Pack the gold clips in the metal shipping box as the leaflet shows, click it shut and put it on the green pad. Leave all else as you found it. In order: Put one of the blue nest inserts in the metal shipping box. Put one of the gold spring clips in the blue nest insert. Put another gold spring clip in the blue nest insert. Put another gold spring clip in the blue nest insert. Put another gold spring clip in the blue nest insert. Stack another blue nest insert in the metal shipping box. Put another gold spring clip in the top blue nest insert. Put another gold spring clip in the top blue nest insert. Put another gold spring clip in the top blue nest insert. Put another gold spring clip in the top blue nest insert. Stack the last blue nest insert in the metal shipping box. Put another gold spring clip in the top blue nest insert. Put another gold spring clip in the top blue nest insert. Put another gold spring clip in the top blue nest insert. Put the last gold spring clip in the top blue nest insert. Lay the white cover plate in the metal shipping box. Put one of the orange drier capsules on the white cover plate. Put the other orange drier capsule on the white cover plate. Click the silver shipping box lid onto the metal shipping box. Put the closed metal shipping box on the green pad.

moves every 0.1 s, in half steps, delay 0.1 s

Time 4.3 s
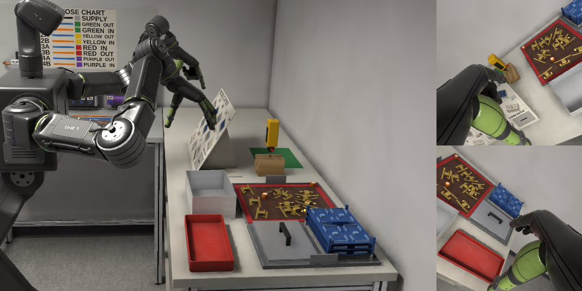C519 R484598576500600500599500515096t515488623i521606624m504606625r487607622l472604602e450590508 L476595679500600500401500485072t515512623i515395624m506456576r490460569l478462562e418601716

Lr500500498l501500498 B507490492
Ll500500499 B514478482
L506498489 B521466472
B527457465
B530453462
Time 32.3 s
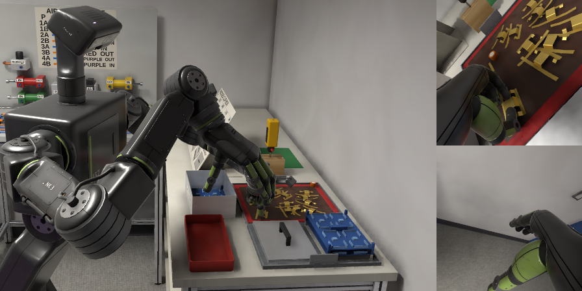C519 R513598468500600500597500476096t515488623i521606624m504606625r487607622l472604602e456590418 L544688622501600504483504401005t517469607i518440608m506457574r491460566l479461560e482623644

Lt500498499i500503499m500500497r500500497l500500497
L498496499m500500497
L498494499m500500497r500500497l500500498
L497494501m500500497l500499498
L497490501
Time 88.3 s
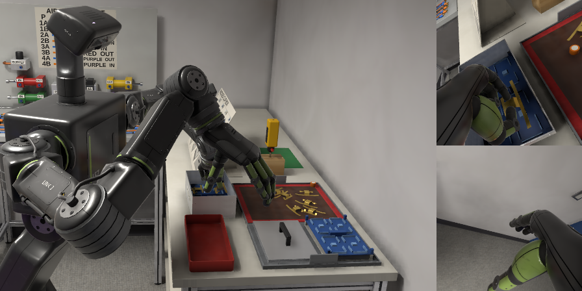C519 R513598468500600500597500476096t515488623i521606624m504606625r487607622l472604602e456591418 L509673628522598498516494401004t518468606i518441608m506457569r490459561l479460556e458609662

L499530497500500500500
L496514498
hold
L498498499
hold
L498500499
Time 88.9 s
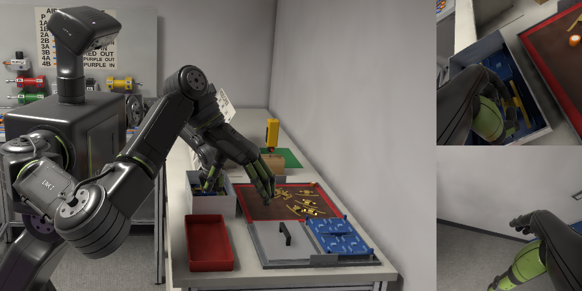C519 R513598468500600500597500476096t515488623i521606624m504606625r487607622l472604602e456591418 L509677628522598498516494401004t518468606i518441608m506457569r490459561l479460556e458612661

L499508497
L497516496
L495514497
L495508497499500502500
L495502497497500505500
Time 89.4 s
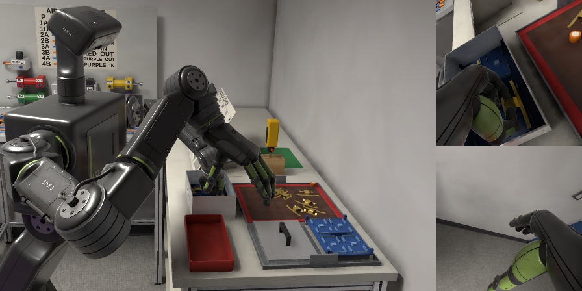C519 R513598468500600500597500476096t515488623i521606624m504606625r487607622l472604602e456591418 L509681627521598498516494401004t518468606i518441608m506457569r490459561l479460556e458615660

L496500500496500512500
L497500501497500519500
L500500500497502523500i500502500
L502504501500502518500t500499500i500501500
L500506504t500501500i500499500
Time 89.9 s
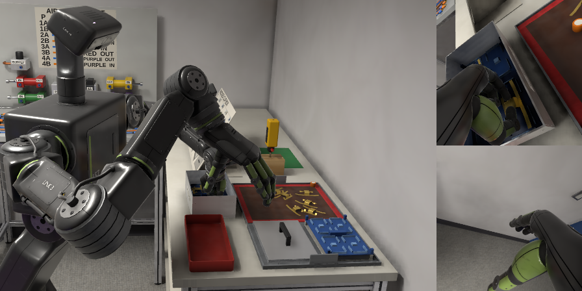C519 R513598468500600500597500476096t515488623i521606624m504606625r487607622l472604602e456591418 L509682627505600495516494402004t518468607i518441608m506457569r490459561l479460556e460618659

L497504505501500503500t500504501i500496500
L497504505t500506501i499494500
L498502504
L499500502501502498500t499503500
L499498497t500500499
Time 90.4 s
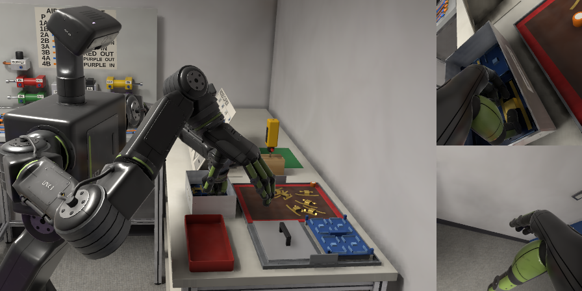C519 R513598468500600500597500476096t515488623i521606624m504606625r487607622l472604602e456591418 L509683628504600495516494401012t518473608i518436608m506457569r490459561l479460556e460618659

L498496495t500498499
Li500499500m500500502r500500502l500500502
L497496496m500500504
Lm500500504l501501503
Lm500500503r500500502l500500502
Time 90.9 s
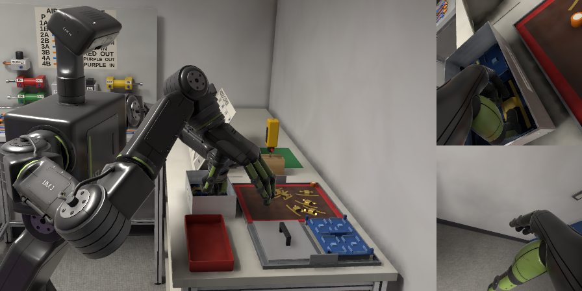C519 R513598468500600500597500476096t515488623i521606624m504606625r487607622l472604602e456591418 L509682628504600495515495401011t518472606i517434608m506457572r490459563l478460558e460619659

L498496499m500500502
L497482501r500500502l500500501
L495464502r500501501
L491440504r500501501
L492422511501502498500t500502500i500498500
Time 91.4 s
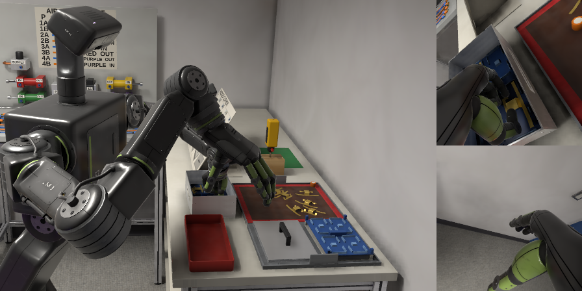C519 R513598468500600500597500476096t515488623i521606624m504606625r487607622l472604602e456591418 L508677628504600495515494401011t518472606i517434608m506457574r490459565l478461559e460614660

L521428534496520498500
L556448552494540499500
L589474567496554500500
L608498573497564501500
L615510577501568498500
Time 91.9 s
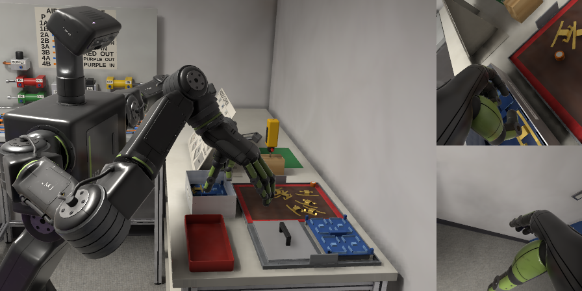C519 R513598468500600500597500476096t515488623i521606624m504606625r487607622l472604602e456591418 L522664641503600491483491402014t518473606i517432608m506457574r490460566l478461559e457594664

L615512577505568496500
L614512576510568494500
L608512573513566493500
L592518562515556492500
L572526547514542491500
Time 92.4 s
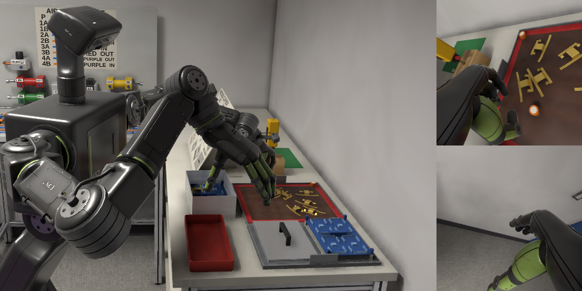C519 R513598468500600500597500476096t515488623i521606624m504606625r487607622l472604602e456591418 L555669664500600498425499434014t518473606i517432608m506457574r490460566l478461559e461609661

L542540527510524494500
L516550508506510497500
L501544498
L496530498
L496514498
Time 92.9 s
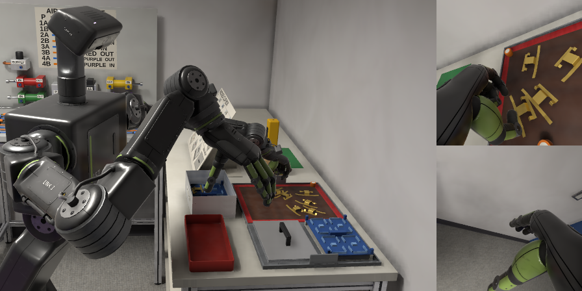C519 R513598468500600500597500476096t515488623i521606624m504606625r487607622l472604602e456591418 L561679668503600502418503443014t518473606i517432608m506457574r490460566l478461559e464618657

hold
hold
hold
hold
L496516498
L499532497
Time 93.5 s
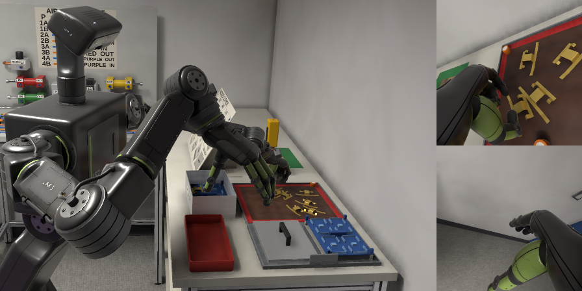C519 R513598468500600500597500476096t515488623i521606624m504606625r487607622l472604602e456591418 L561682668503600502418504443014t518473606i517432608m506457574r490460566l478461559e464619657

L499532497
L500522500500500500500
L498510499
L496500498
hold
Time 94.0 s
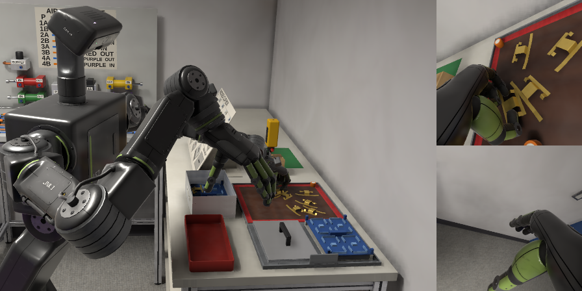C519 R513598468500600500597500476096t515488623i521606624m504606625r487607622l472604602e456591418 L562688667503600502418503443014t518473606i517432608m506457574r490460566l478461559e465623655

hold
hold
hold
L498496499
Lt500495500i500505500
L498496499
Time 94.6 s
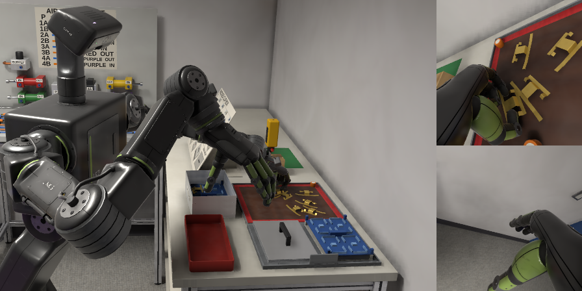C519 R513598468500600500597500476096t515488623i521606624m504606625r487607622l472604602e456591418 L562688667503600502418503443011t518471606i517435608m506457574r490460566l478461559e465623655

Li500505500
Li501505500
Lt500499500i501505500
Lt500499500i501505500
Lt500501499i500501499
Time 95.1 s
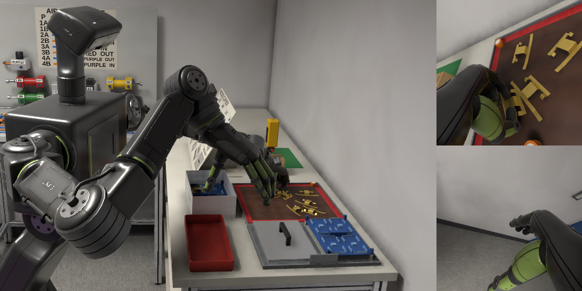C519 R513598468500600500597500476096t515488623i521606624m504606625r487607622l472604602e456591418 L562687668503600502418503443005t517469607i518440609m506457574r490460566l478461559e465623655

Lt500500499i500501499m500500498r500500498l501500498
Lt500497499i500503499m500500497r500500497
L498496499i500503499m500500497l501500497
L498494499m500500497r500500497
L498494499r500499498l500499498
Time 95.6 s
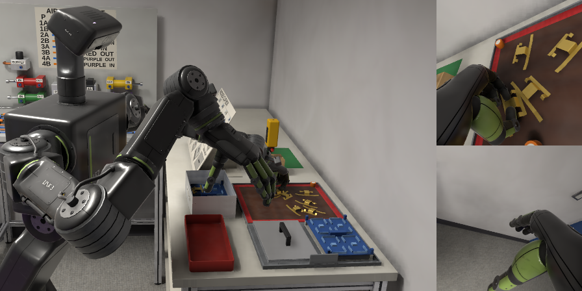C519 R513598468500600500597500476096t515488623i521606624m504606625r487607622l472604602e456591418 L562687667503600502418503443004t517468606i518441608m507457571r490460563l479461557e465623655

L498488499m500500498r500499498
L496472498
L493456496499506502500
L479442484497526514500
L463436467497548528500
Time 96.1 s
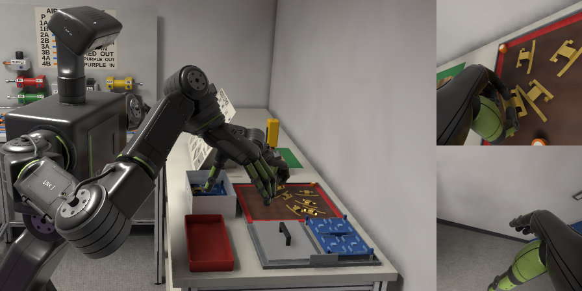C519 R513598468500600500597500476096t515488623i521606624m504606625r487607622l472604602e456591418 L559677665495600501411496454003t517467606i518441608m507457569r490459561l479460555e463617658

L450438453493566535500
L442448447488578535500
L434456445484584530500
L423462444481588524500
L411468442475588516500
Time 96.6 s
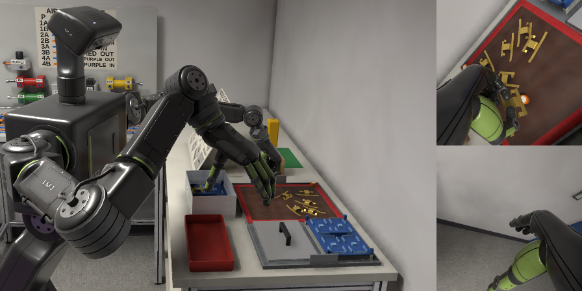C519 R513598468500600500597500476096t515488623i521606624m504606625r487607622l472604602e456591418 L541665651470595503409470529003t517467606i518441608m507457569r490459561l479460555e460604662

L400474440472588510500
L391482440470586502500e472402506
L386488442466580496500e467426503
L379492443463578489500
L374500443458576485500
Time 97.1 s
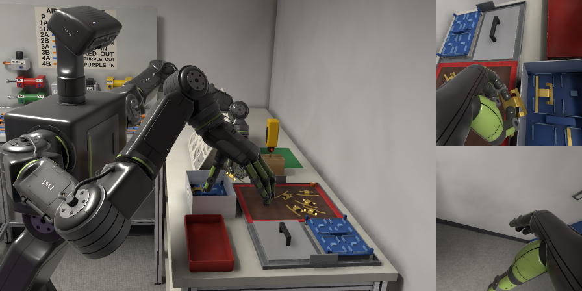C519 R513598468500600500597500476096t515488623i521606624m504606625r487607622l472604602e456591418 L514662636473596500452487587003t517467606i518441608m507457569r490459561l479460555e451580664

L391512449461560484500
L414528457469544486500
L444546466482524491500
L468556474
L485548485499502502500
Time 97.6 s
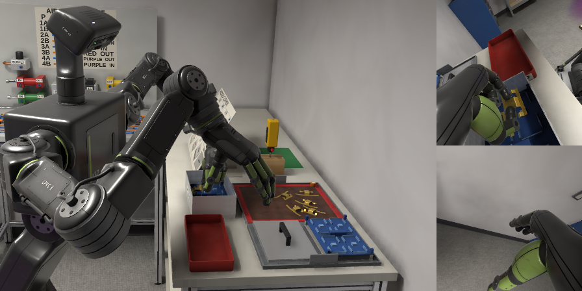C519 R513598468500600500597500476096t515488623i521606624m504606625r487607622l472604602e456591418 L494672625482597486484511598003t517467606i518441608m507457569r490459561l479460555e447580664

L494532494
L496516498500500500500
hold
hold
hold
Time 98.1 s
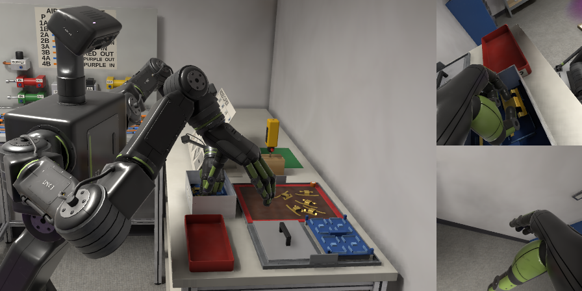C519 R513598468500600500597500476096t515488623i521606624m504606625r487607622l472604602e456591418 L494677624481597486484511598003t517467606i518441608m507457569r490459561l479460555e449583665

L502506501500496500500
L504516500500494500500
L504514500
L503506499501498498500
L501502498501498494500
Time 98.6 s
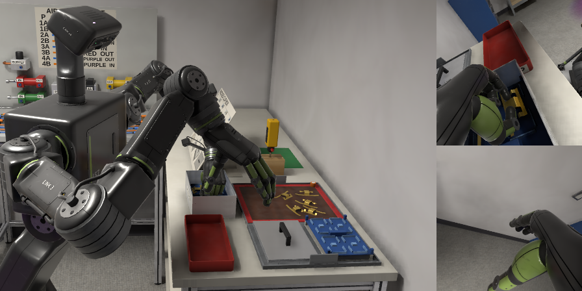C519 R513598468500600500597500476096t515488623i521606624m504606625r487607622l472604602e456591418 L495680625482597485482511598003t517467606i518441608m507457569r490459561l479460555e450585665

L500500500504498488500
L497500501506498480500
L494502499506498476500t501499499i500501499
L493506501508498484500t500500499i500501500
L491510504510498494500t500501500i500499500
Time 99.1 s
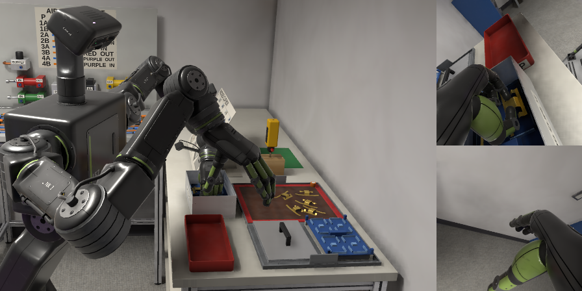C519 R513598468500600500597500476096t515488623i521606624m504606625r487607622l472604602e456591418 L495681625497599490481509598003t518467606i518441608m507457569r490459561l479460555e447581665

L490508506508490497500t500504502i500497500
L490502506503482499500t500506502i499495500
L493500505500486500500t500504500e486498501
hold
L496500498i500499500
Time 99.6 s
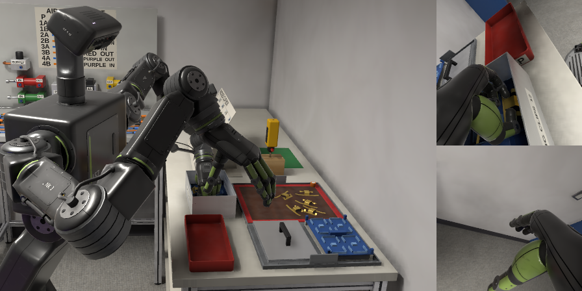C519 R513598468500600500597500476096t515488623i521606624m504606625r487607622l472604602e456591418 L494682626498600493472506596009t517470606i517436608m507457569r490459561l479460555e444579665

L497498494t501503501
hold
hold
hold
L498482499t501501501e486498501
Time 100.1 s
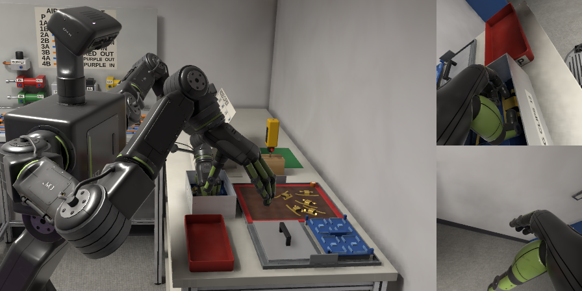C519 R513598468500600500597500476096t515488623i521606624m504606625r487607622l472604602e456591418 L494682626498600493472506596011t517472606i518435608m507457569r490459561l479460555e444579665

L501462503e474494502
L507434508t500499500i500499500m500500502r500500502l500500501e462482500
L515414515499498502500m500500504r500501503l500500502e463474496
L547422527502494501500m500500504
L584442542505488498500m500500503r500500502l500500502
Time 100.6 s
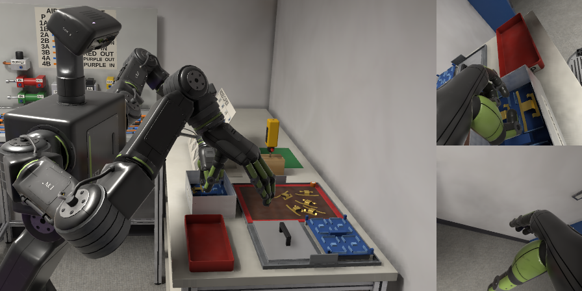C519 R513598468500600500597500476096t515488623i521606624m504606625r487607622l472604602e456591418 L500665630498600494470505595011t518472607i518434608m507457572r490460563l478460557e437575664

L613466551506482497500m500500502r500500502
L628484557506478494500r500500502
L632492558506478492500l501500501
L630492558506478492500t500502500i500498500r500500501
L625494555505478491500l500501501
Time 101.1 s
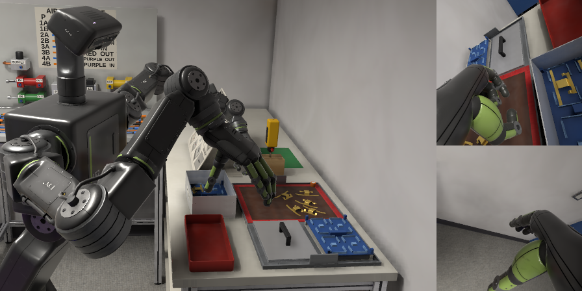C519 R513598468500600500597500476096t515488623i521606624m504606625r487607622l472604602e456591418 L534660646503600499453503588012t518472606i518434608m507457574r490460566l479460559e453591665

L621496550506480489500l500501501
L593498538505484491500
L564498525503488495500
L532496512
L508496502
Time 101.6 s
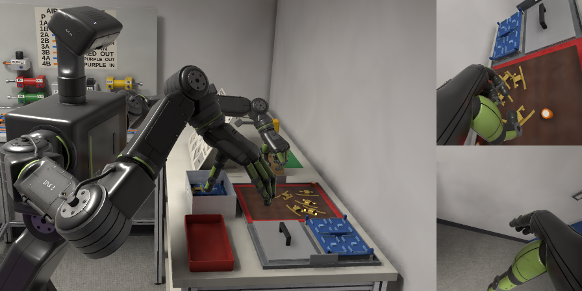C519 R513598468500600500597500476096t515488623i521606624m504606625r487607622l472604602e456591418 L557660656508600501442504581014t518474606i518432608m507457574r490460566l478461560e469607658

hold
hold
B500500499
B499502489
B498505471
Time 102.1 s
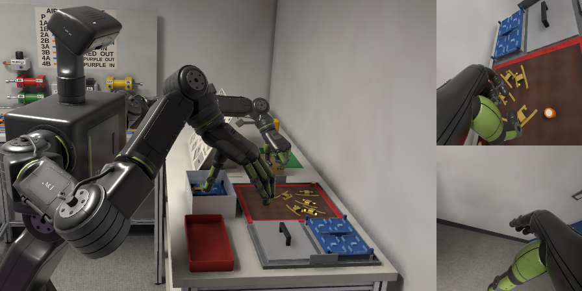C519 R511598466500600500597500474096t515488623i521606624m504606625r487607622l472604602e454591418 L559660653509600502444504583014t518474606i518432608m507457574r490460566l478461560e471606657

B498508455
B497509449
B497508454
B498506467
B499503485
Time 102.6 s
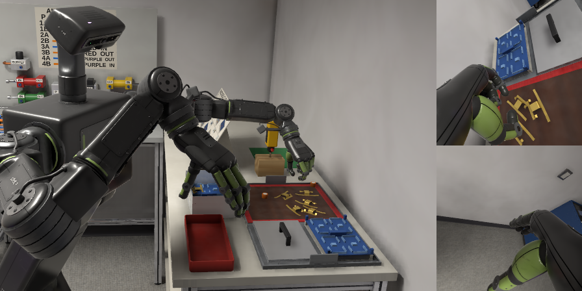C519 R499598456500600500591500459096t515488623i521606624m504606625r487607622l472604602e434591416 L576660632509600500458504590014t518474606i518432608m507457574r490460566l478461560e489607650

hold
hold
hold
hold
hold
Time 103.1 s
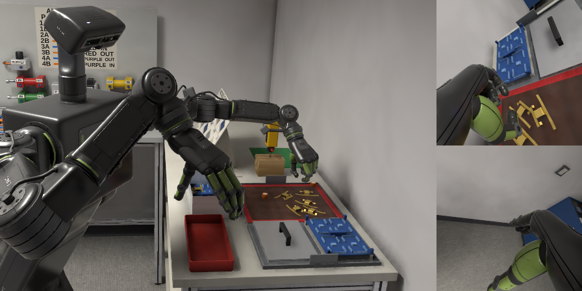C519 R499598456500600500591500459096t515488623i521606624m504606625r487607622l472604602e433591417 L575660632509600500457504590014t518474606i518432608m507457574r490460566l478461560e490606650

hold
hold
hold
L496530498504500493500
L495564497507500488500
L495574497506500489500
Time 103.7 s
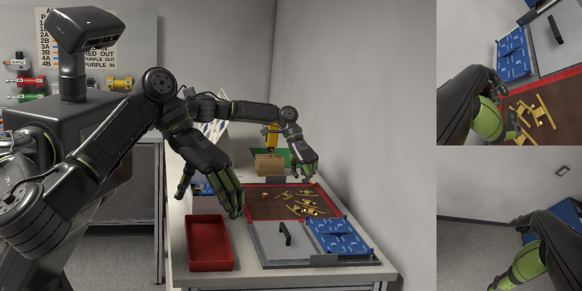C519 R499598456500600500591500459096t515488623i521606624m504606625r487607622l472604602e434591417 L575668632513599503458503590014t518474606i518432608m507457574r490460566l478461560e488608651

L498564499
L498548499
L498532499
L496514498
hold
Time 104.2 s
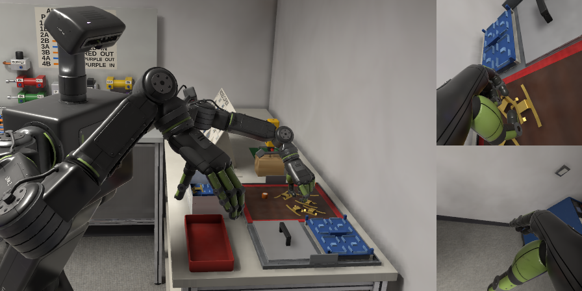C519 R499598456500600500591500459096t515488623i521606624m504606625r487607622l472604602e434591417 L576680632515599504458503591014t518474606i518432608m507457574r490460566l478461560e489613649

hold
hold
hold
hold
L499516497499500502500
L499532497500500504500
